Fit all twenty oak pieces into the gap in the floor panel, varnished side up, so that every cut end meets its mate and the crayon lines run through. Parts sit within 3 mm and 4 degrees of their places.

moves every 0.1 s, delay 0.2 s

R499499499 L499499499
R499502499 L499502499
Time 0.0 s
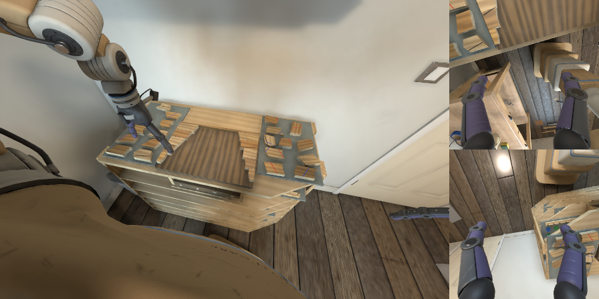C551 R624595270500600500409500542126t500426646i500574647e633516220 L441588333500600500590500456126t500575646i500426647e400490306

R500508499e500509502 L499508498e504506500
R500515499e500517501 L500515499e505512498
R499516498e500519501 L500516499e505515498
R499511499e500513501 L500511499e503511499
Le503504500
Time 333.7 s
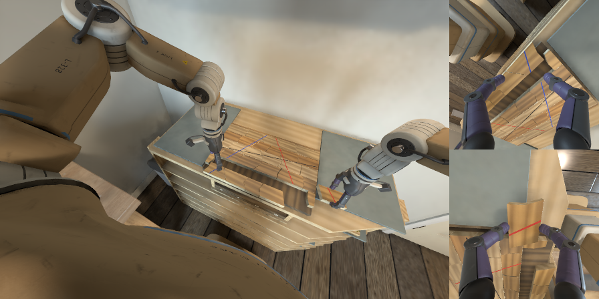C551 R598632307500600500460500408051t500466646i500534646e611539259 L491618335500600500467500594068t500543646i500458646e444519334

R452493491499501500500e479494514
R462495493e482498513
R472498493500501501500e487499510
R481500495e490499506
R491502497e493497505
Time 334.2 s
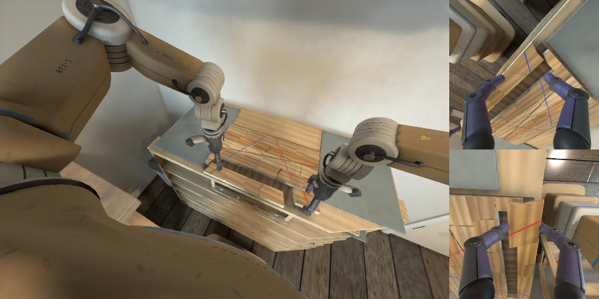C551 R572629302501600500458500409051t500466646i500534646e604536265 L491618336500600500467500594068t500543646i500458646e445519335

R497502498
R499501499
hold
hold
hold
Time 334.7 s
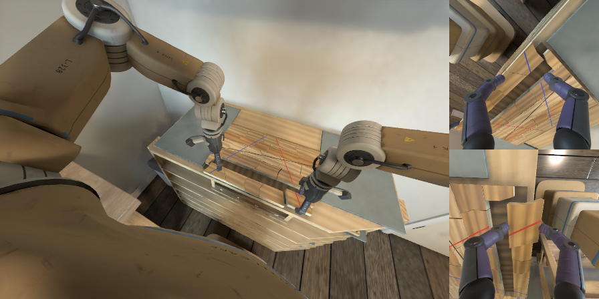C551 R567630301500600500457500410051t500466646i500534646e600535267 L491618336500600500467500594068t500543646i500458646e445519335

hold
hold
R501499499
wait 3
R500501498501501501500
R501505499501501503500
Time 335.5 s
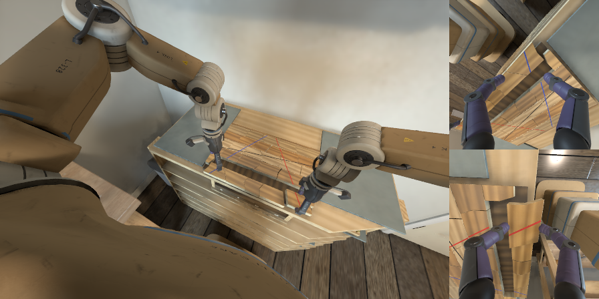C551 R567631301500600500457500410051t500466646i500534646e600535267 L491618336500600500467500594068t500543646i500458646e445519334

R502511499502501505500
R502514499502501505500
R502514499
R501512499501501501500
R499509499
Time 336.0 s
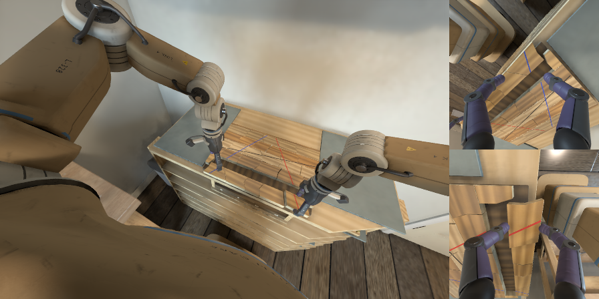C551 R568636301494600502455499411051t500466646i500534646e604539265 L491618336500600500467500594068t500543646i500458646e445519335

R499506499
R499504500
R499503499
L500499499
hold
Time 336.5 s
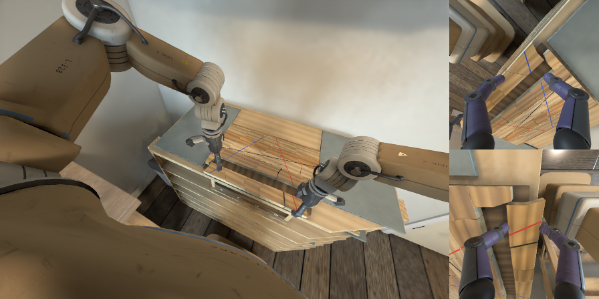C551 R568640302493600503455499411051t500466646i500534646e604543265 L491618336500600500467500594068t500543646i500458646e445519335

hold
R498497499
R498491499
R499483499
R500479499
R499483498
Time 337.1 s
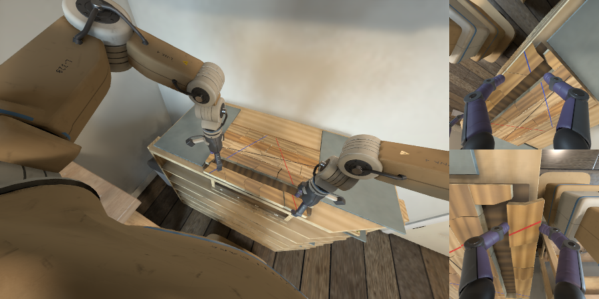C551 R567638302493600503455499411051t500466646i500534646e604542265 L491618335500600500467500594068t500543646i500458646e445519334

R500488498
R500492498
R500495499
hold
hold
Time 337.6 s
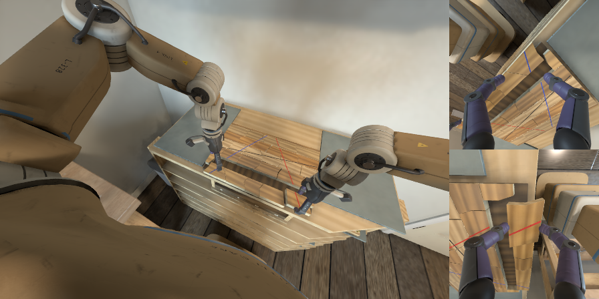C551 R567631302493600503455499411051t500466646i500534646e605537264 L491618335500600500467500594068t500543646i500458646e445519335

hold
R501502499500499500500
R502505499500498500500
R502508499500498500500
R502511499500498500500
R501512499
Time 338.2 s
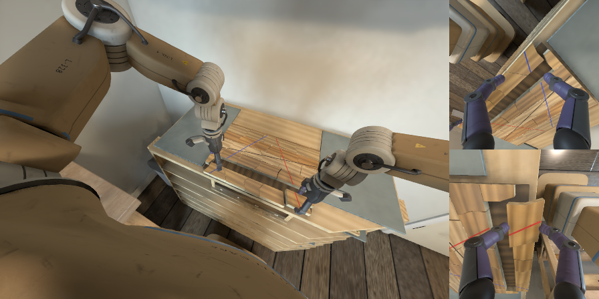C551 R568633302493600502456499410051t500466646i500534646e605538264 L491618335500600500467500594068t500543646i500458646e445519335

R500510498
R498508498
R497506498
hold
R500500499
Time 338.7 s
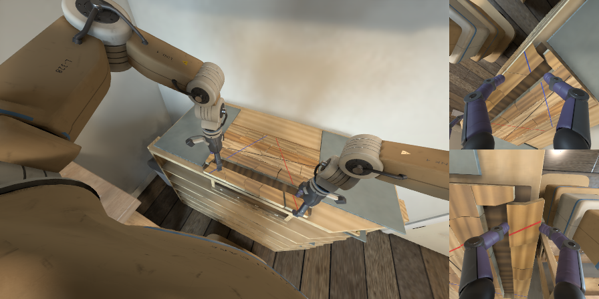C551 R568639302493600502458499409051t500466646i500534646e604542265 L491618335500600500467500594068t500543646i500458646e445519335

hold
hold
Rt500514497i500479496 L501499497500503500500i500501500
R500498499t500505499i500493499 L503500496500508501500t500495500i500507500
R500495499t500499500i500501500 L506501494501515502500t500497500i500503500
R500491499t500497500i500503500 L508502492501521502500t500493499i500509499
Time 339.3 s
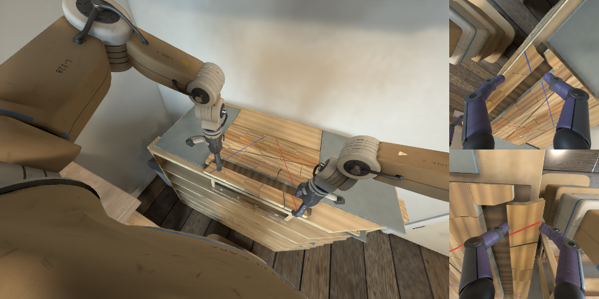C551 R568640302493600502458499409051t500466646i500534647e604543265 L491618335500600500470500596067t500542646i500458646e445519335

R500486499500497499500t500495500i500504500 L510502489501527502500t500500501i500499500
R498482498500494499500t500492500i500507500 L511503487501531503500t500501500
R495482498500489498500t500494500i500506500 L511503487502532503500
R494484497500483497500i500503500 L512503487502533502500t500501500
R492490496500477496500i500501500e486486508 L512503488503533502500e524497491
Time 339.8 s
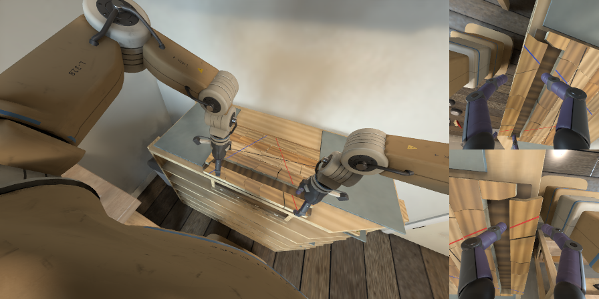C551 R567633302494600502463500407065t500459646i500540647e604539265 L496620331496600503517498599060t500539646i500462646e454518333

R490494495500473495500 L512503489503533502500e522496491
R490495495501472495500 L511503488503533502500e519498492
R490496495501472495500 L511503487503533501500e517497492
R491497495502472495500 L511503487503533501500e516499492
R491496495503472495500 L511503487504533500500e514500493
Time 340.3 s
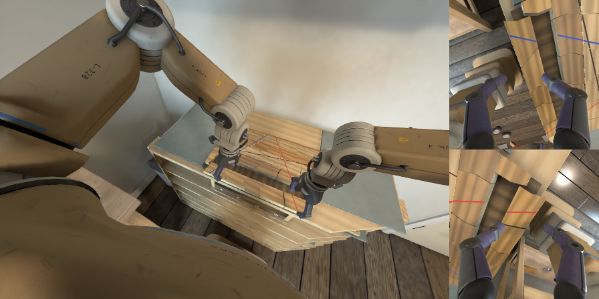C551 R563629301501600502504502400068t500457646i500542647e597532269 L502622326496599510568496573062t500540646i500461646e465517329

R490496494503472496500 L512503487504534500500e511501495
R489496494504472496500 L511503488503533500500e505507500
R490497494504472497500 L510504489503533499500e503510501
R491496495504472497500 L510504489503534498500
R491496495505473498500 L509503489503532498500
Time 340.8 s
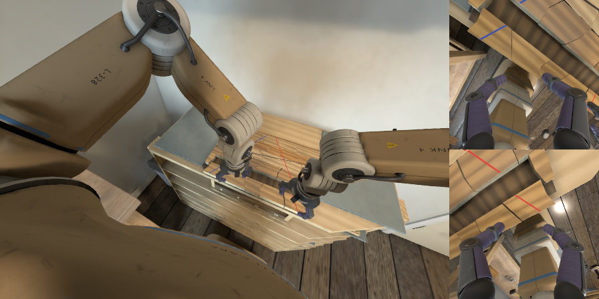C551 R557628298507599511559505419068t500457646i500542647e592527271 L509625320504598517599493513062t500540646i500461646e472517326

R492497495505475498500 L508503489503529499500
R494499496503481499500 L507504492502523499500
R496501497502487499500 L505504494501516499500
R497503498502492500500 L503504497500509499500
R498503499 L500504498
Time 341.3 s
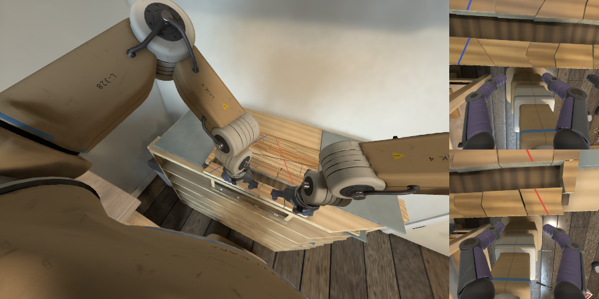C551 R553627296504598520588506453068t500457646i500542647e591525271 L514627315516597516592492461062t500540646i500461646e474519326

R499502499500499500500 L500502498500501499500
hold
L499499499e498504502
R500499499 Le498504502
hold
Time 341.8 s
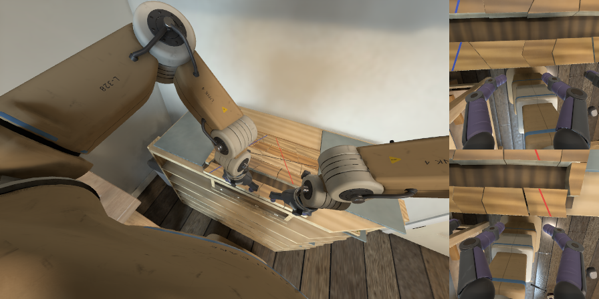C551 R552629296503598521590507458068t500457646i500542647e591526271 L515629315517597515589491456062t500540646i500461646e474521326

hold
R499502499t500498500i500502500 L500503498t500502500i500498500
R499507500 L500507498500499500500
R498511500501500500500 L500511498500499501500
R498513500 L500514497e502520502
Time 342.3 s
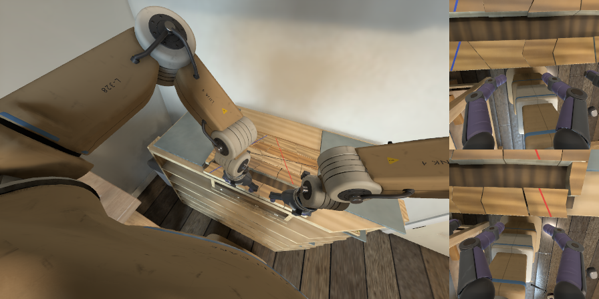C551 R552630296503598521590507458070t500456646i500542647e591527271 L515631315517597515589491456063t500540646i500460646e473522327

R498515499 L500516498e499524504
R499515500501500500500 L499516500e499520503
R501512502 L500512502e498516503
R502508504e501505500 L502508504e496515503
R504504508e503504499 L505504508e494513504
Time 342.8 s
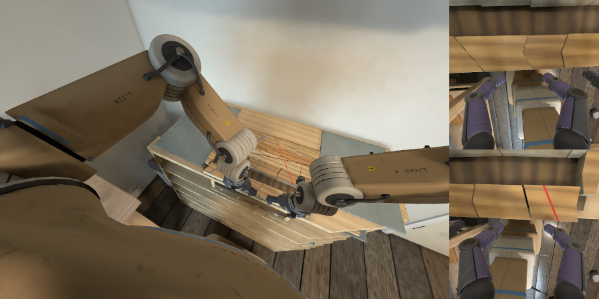C551 R552638297503597522590507458072t500455646i500543647e590533272 L515638314516597515590492457065t500541646i500460646e474531327

R506500511e504502499 L506501512e494508503
R507499513e504500500 L507499513
R507499513e502499500 L507498512
R506498512 L506498511
R505498511 L505498510
